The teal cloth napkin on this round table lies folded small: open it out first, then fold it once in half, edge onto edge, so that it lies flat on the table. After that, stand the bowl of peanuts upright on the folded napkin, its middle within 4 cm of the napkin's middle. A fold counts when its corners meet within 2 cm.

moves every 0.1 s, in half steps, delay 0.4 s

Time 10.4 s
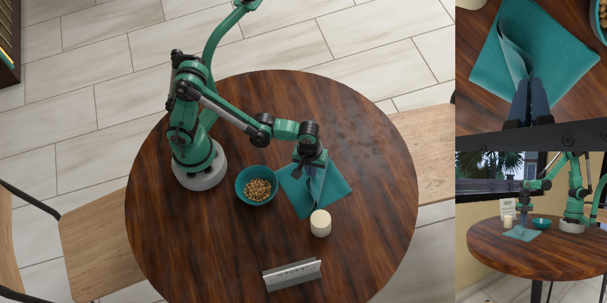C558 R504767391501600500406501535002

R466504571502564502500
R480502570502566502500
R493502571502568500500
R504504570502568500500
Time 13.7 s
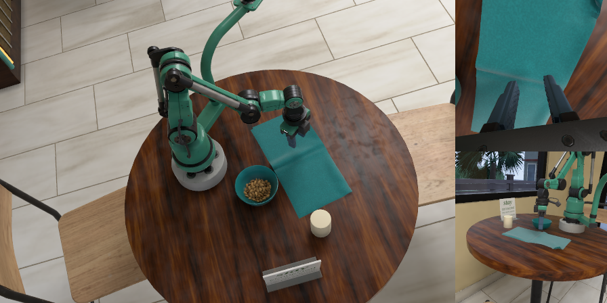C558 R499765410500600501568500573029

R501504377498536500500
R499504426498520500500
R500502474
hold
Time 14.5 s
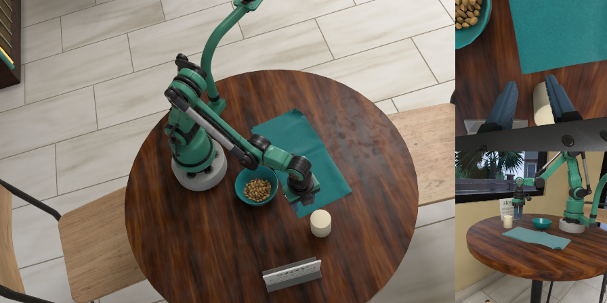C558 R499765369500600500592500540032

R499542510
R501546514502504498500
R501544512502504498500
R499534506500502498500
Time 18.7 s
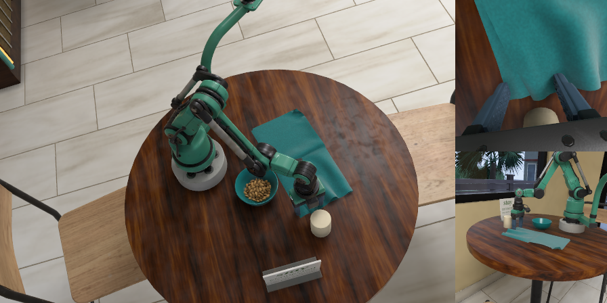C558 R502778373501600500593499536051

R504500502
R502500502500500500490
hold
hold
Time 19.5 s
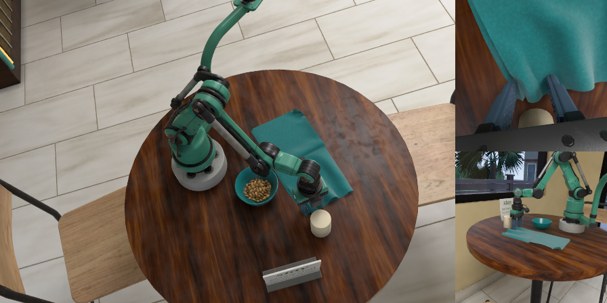C558 R504778373500600500593500536035

hold
hold
hold
R500502500500500498490
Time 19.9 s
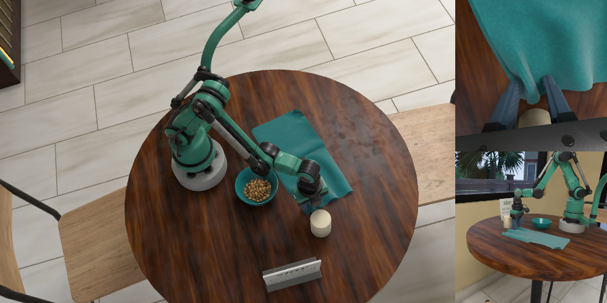C558 R504778373500600501593500536027

R500502500502500496497
hold
R498502500500500498512
R496502498
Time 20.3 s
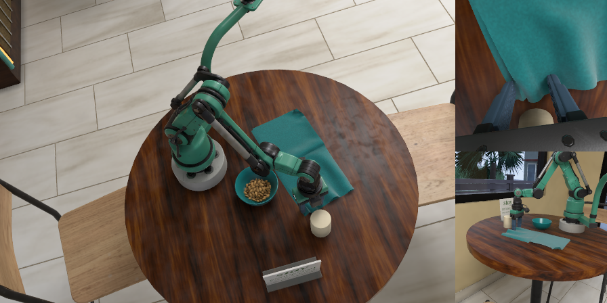C558 R504778373501600500593499536037

R496502498500500500508
hold
R498502498
R496502498
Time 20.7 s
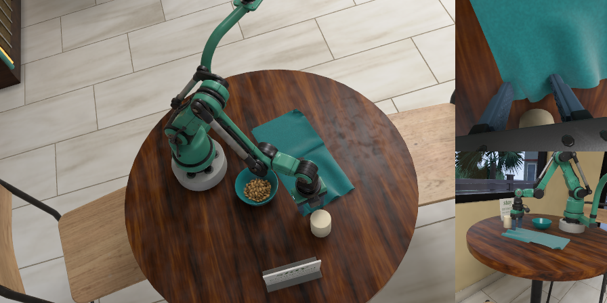C558 R504778373502600501593498536043

hold
R498502498
R498502498
R498496500
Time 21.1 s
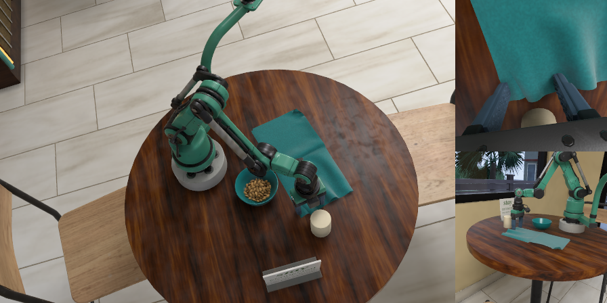C558 R503778373502600501593498536051

R500490500500500500490
R504486502500500502483
R511484505498500504500
R508490503
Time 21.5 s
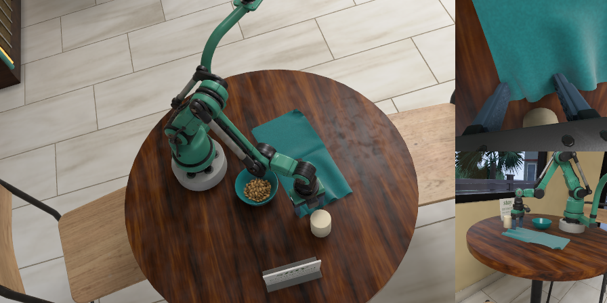C558 R503778373502600501593498536051

R502496502
hold
hold
hold
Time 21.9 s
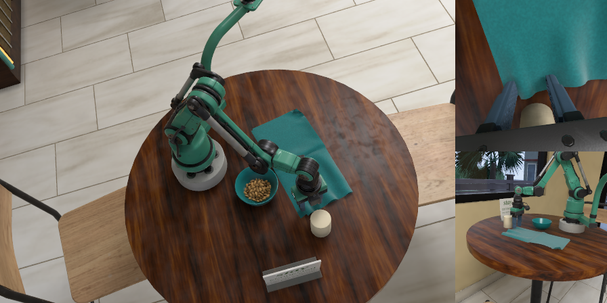C558 R504775373500600500593500536034

hold
R497504490500480500500
R494508482500464500500
R495510486500474500500
R497510494500490500500
R500508500
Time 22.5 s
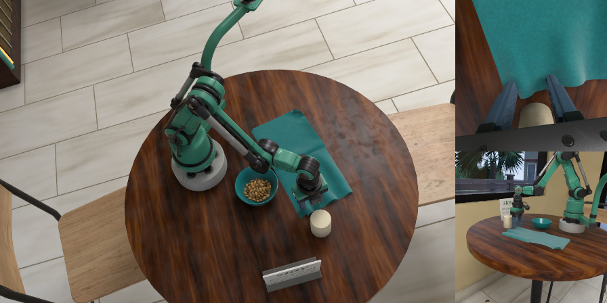C558 R504775373500600500592500538034

R500508500
hold
hold
hold
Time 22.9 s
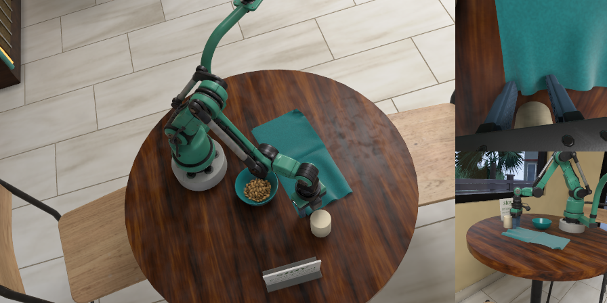C558 R503777371500600500585500552034

R502500502500500500490
R502500502500500500490
R502500502500500500483
R502500502500500500490
R502500502500500500490
R502500502500500500491
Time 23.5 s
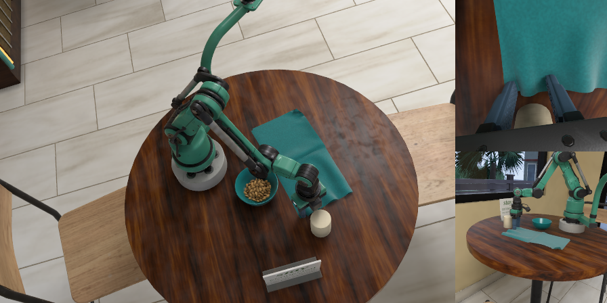C558 R503778371500600500585500552034

R504500502500500500490
R504500502500500500490
R502500502500500500491
R502500502500500500495
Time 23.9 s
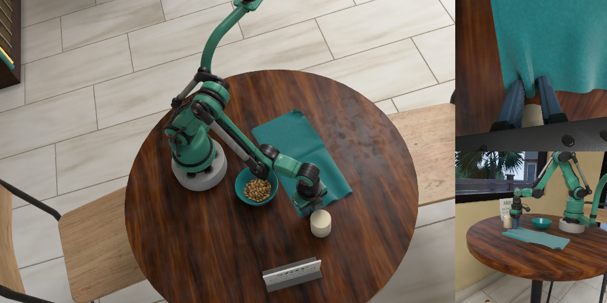C558 R504778371500600500585500552023

hold
R502496502500500500493
R506480503500500500494
R509468505500500500495
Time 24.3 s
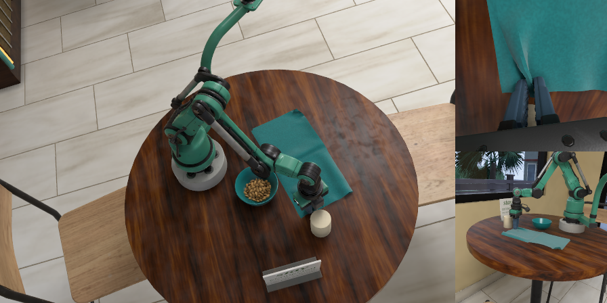C558 R504778372500600500585500552008

R504476504
hold
hold
hold
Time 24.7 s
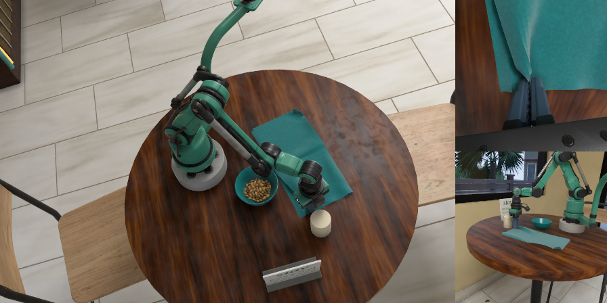C558 R505776372500600500585500552002

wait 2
R512470523500486500500
R525444548500474500500
R536448561500472500500
R544466564500476500500
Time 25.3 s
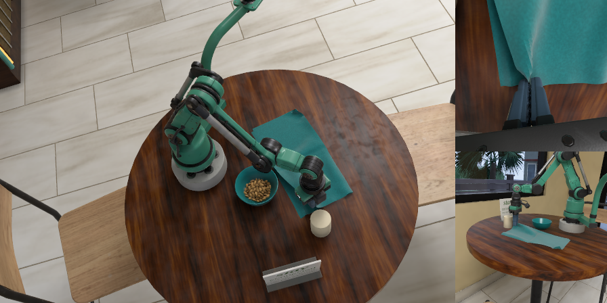C558 R506773373500600500585500552002

R550480566500480500500
R556490565502482498500
R556502563502484498500
R556514565500482500500
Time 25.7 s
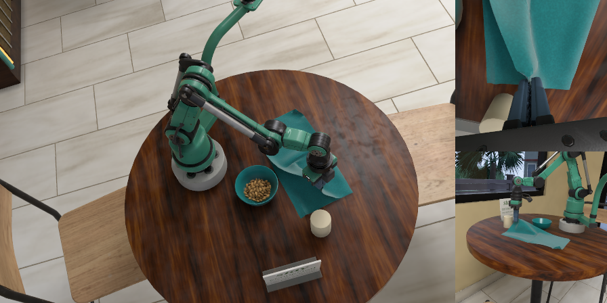C558 R513763385500600500574501567002

R554526561500482500500
R553532553502486500500
R564530540502504500500
R574524523500526498500
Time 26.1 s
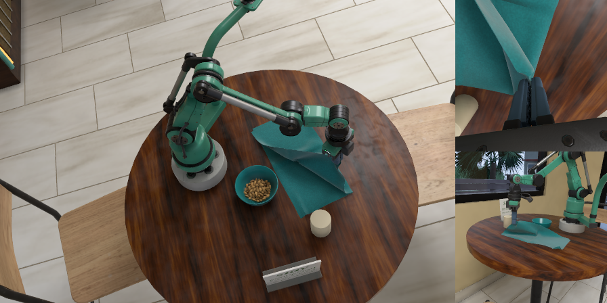C558 R524762397500600500565500576002

R576516497500546498500
R574514475500556500500
R563516460500556498500
R550520453499552494500
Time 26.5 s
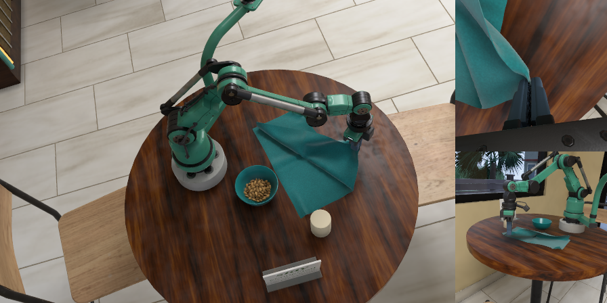C558 R537769408499600500564500577002

R540524452499548492500
R532524455501542492500
R518514472499526494500
hold
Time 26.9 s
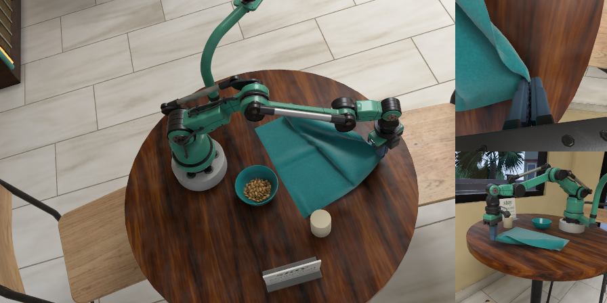C558 R552773402501600500588499547002

hold
R500500500
hold
hold
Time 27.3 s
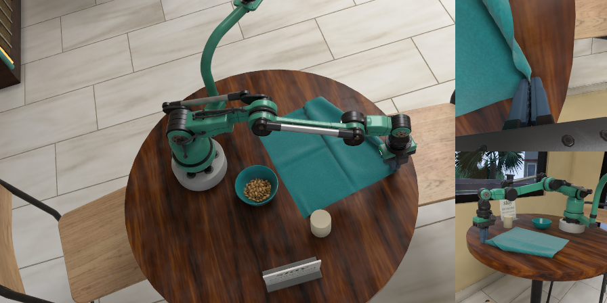C558 R558777395505600499597495523002

R500500500500500500522
R502498500
hold
R500496500
hold
R498492502
R495468509500496500500
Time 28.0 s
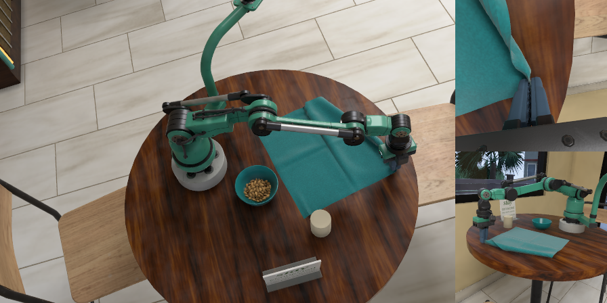C558 R558776395505600499597495523002

R490446517500486500505
R479450532500464500500
R470464547500444502504
R463472556498434504500
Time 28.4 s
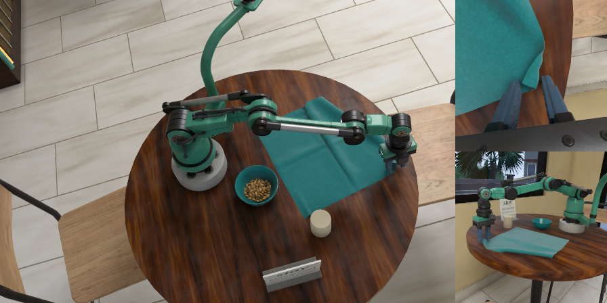C558 R558775395505600499597495523024

R461474558498434504505
R459476558498434504500
R459480558498434504504
R459484560498432504500
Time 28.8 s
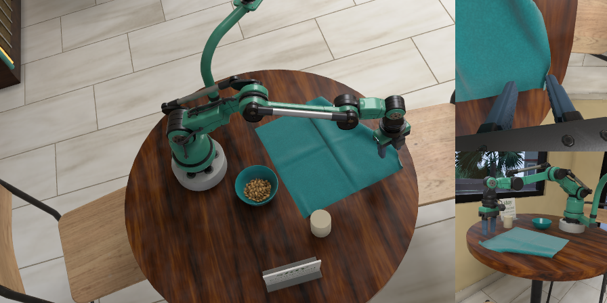C558 R553765402505600500588496547033

R462490562498432504504
R461494560500434502500
R459496560500432500505
R459498560500432500500
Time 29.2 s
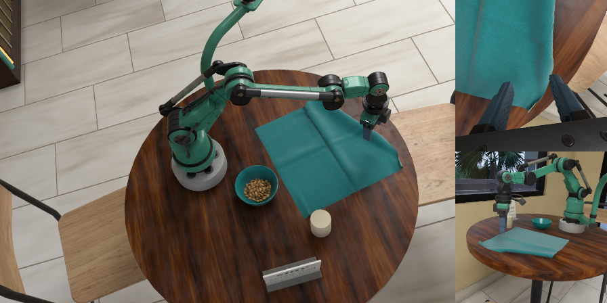C558 R545760415502600500554499584042

R459502560500434500504
R459504560500434502500
R463502556500438502500
R479500534502462500500
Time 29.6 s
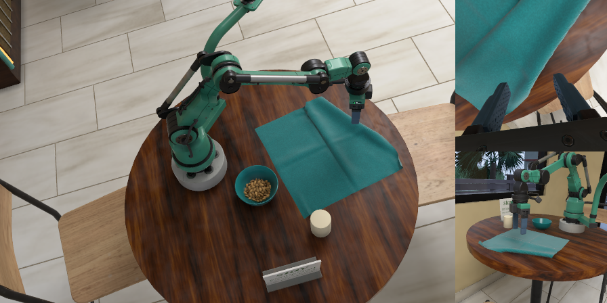C558 R536758428500600500505500600051

hold
R500502500500498500500
hold
R498500500500506500496
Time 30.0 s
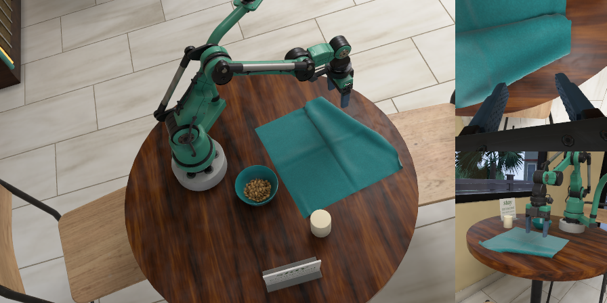C558 R527759441500600500456500590055

R495498507500530500500
R489496511500554500492
R485496511500566500500
R485498511500568502496
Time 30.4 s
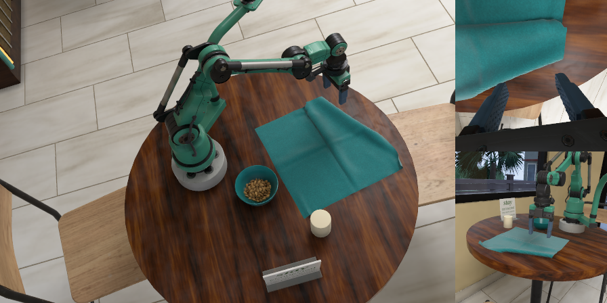C558 R526759443500600500450500587055

R485502513500570502500
R485506513500568500497
R485512511500568500500
R485518511500568500496
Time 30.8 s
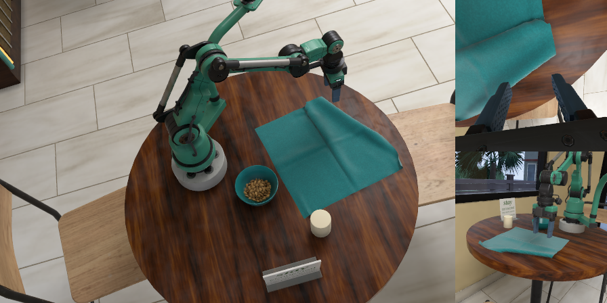C558 R524758444500600500483500599047

R485522513500568500500
R485526513500568500496
R485528513500568500500
R487528511500562500500
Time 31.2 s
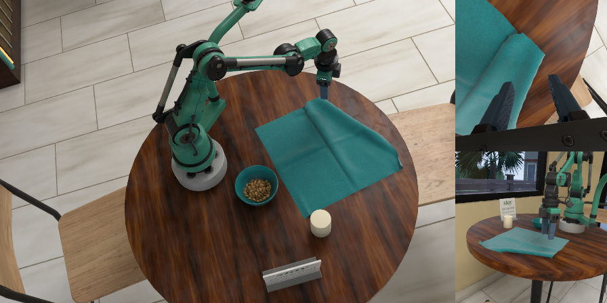C558 R520760448500600500541500591036

R491518507500540500500
hold
hold
hold
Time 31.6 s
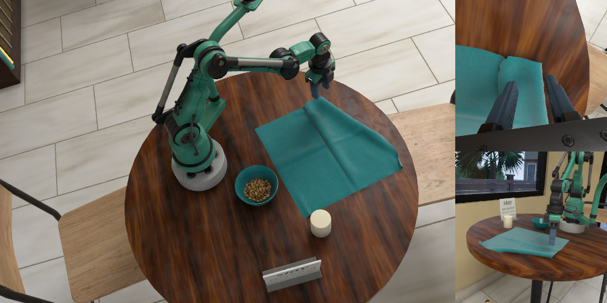C558 R517766450500600500580500560032

R496506496500508500521
R491514495500518500540
R489518493500520500540
R489518493500518500540
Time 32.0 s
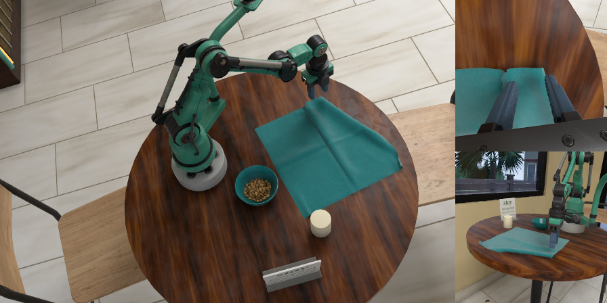C558 R516767451500600500587500550032

R494526497500512500534
R498532500
R500530500
R500522500
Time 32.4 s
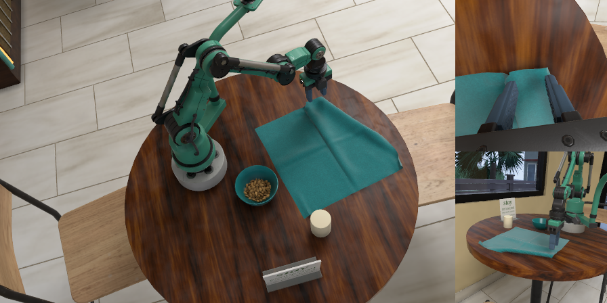C558 R514771450500600500592500539051

R500512500
hold
hold
R502500500500500500485
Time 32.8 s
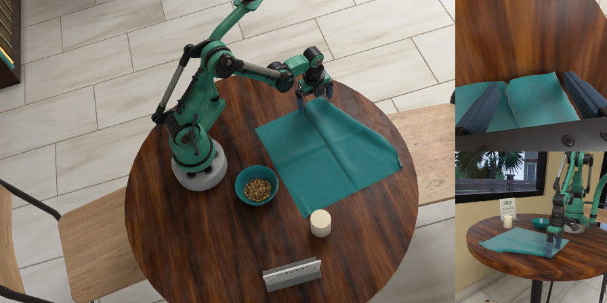C558 R514776450500600500593500536074

R502500502500500500470
R502500502
R502500500500500500490
R504500500500500500490
R504500502500500500490
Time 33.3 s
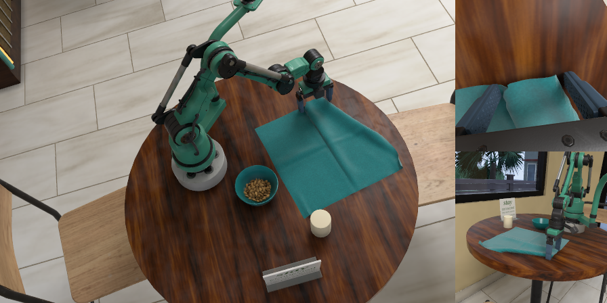C558 R514778450500600500593500536074

R502500502500500500490
R502500502500500500460
R502500502500500500460
R502500502500500500490
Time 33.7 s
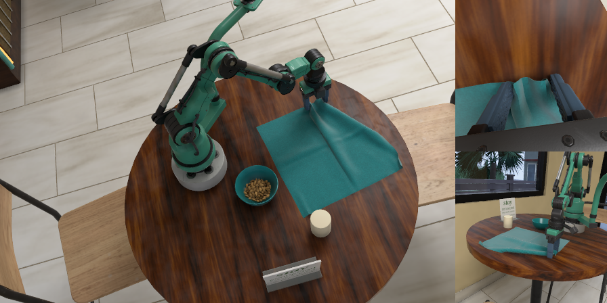C558 R515778450500600500593500536049

R504500502500500500495
hold
R502500500
R502498500
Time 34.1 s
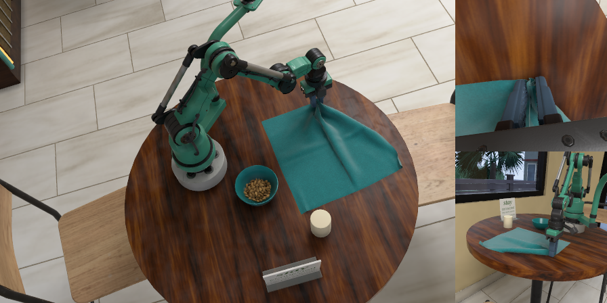C558 R515778450500600500593500536003

R502482500
R500466500
R496456496
R493450493
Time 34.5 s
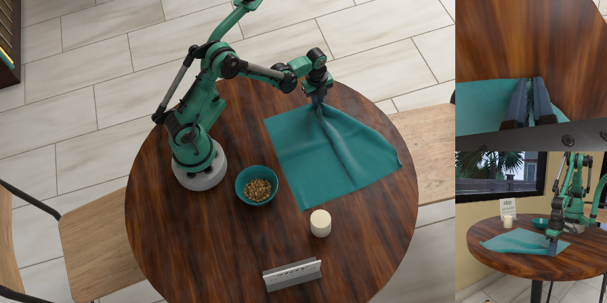C558 R516778450500600500593500536003

R493446491
R491450491
R493468495
hold
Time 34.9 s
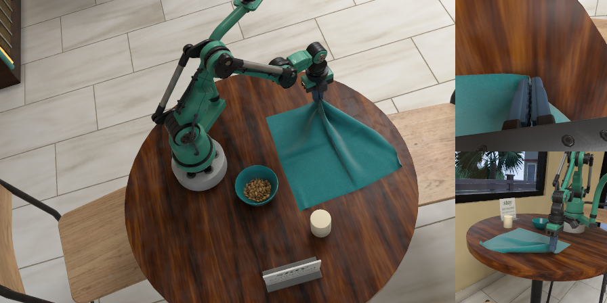C558 R515770450500600500593500536003

hold
hold
hold
R493490493500498500500
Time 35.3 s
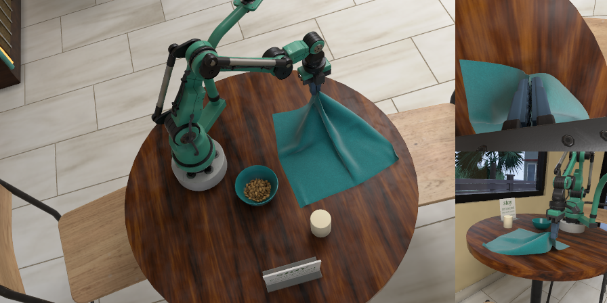C558 R514761448500600500593500536003

R487480485500494500500
R482478484500494500500
R482480484500494500500
R484478483500494500500
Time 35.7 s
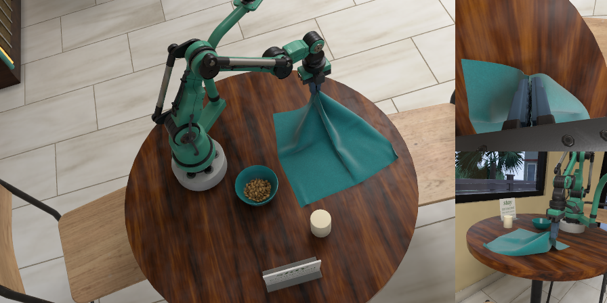C558 R514761448500600500593500536003

R485478485500494502500
R489488491
hold
R500500500
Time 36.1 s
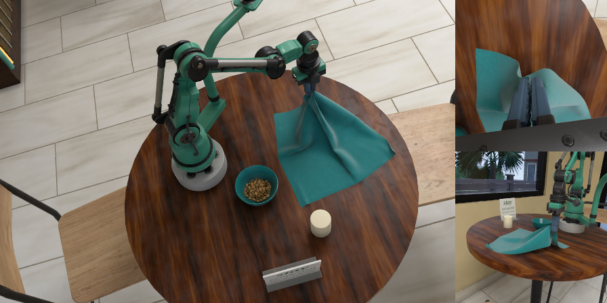C558 R510756444500600500592500540003

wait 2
R506498501512500479500
R511498505524500460500
R511498505528500451500
R511498505528500451500
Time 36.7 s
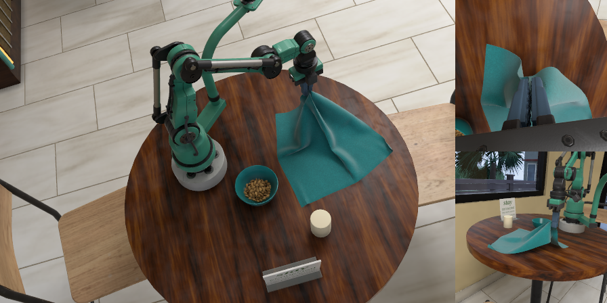C558 R508754443500600500591500542003

R511498507528500453500
R513498507526500453500
R513498505526500453500
R510498503526500455500
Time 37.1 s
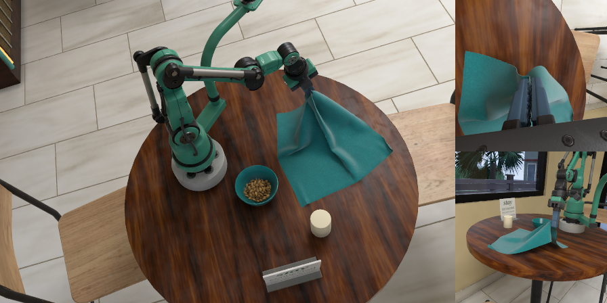C558 R511753444533593519584462538003

R504498502516500472500
hold
hold
R501510514496484502500
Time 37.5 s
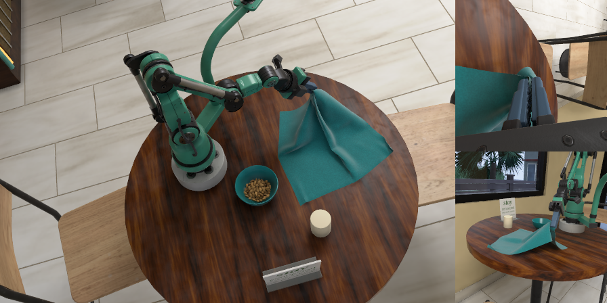C558 R513753445559573534568432529003

R503522528492466503500
R503524532490460503500
R503524532490460503500
R501524532490460503500
